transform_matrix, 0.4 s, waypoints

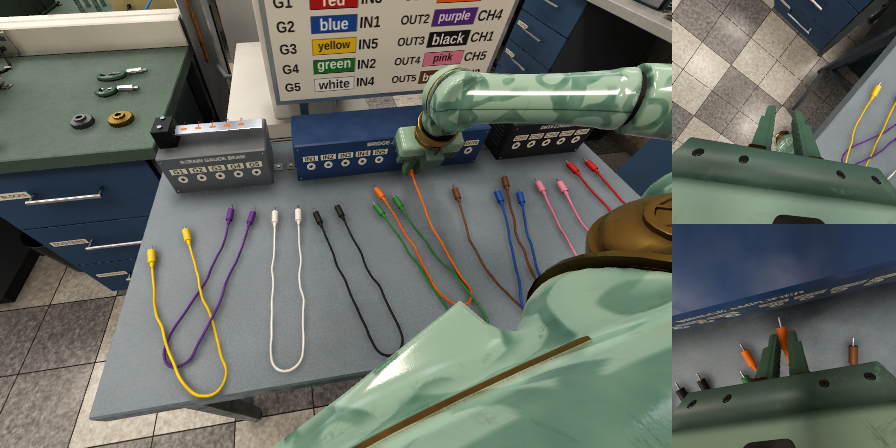R 429 -437 51, 30 -15 -94, -44 -90 0, 11. L 466 316 152, 33 1 -94, 1 -100 0, 23. Base. Head -35 53. Camera 140 -42 472, 49 -34 -80, -57 -82 0
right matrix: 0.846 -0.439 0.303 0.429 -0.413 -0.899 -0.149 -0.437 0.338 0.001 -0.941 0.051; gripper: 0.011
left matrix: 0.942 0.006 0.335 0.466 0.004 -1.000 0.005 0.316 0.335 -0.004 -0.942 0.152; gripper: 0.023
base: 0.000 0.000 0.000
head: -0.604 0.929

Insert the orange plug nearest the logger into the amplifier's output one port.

right matrix: 0.845 -0.439 0.306 0.433 -0.412 -0.899 -0.150 -0.439 0.341 0.000 -0.940 0.051; gripper: 0.000
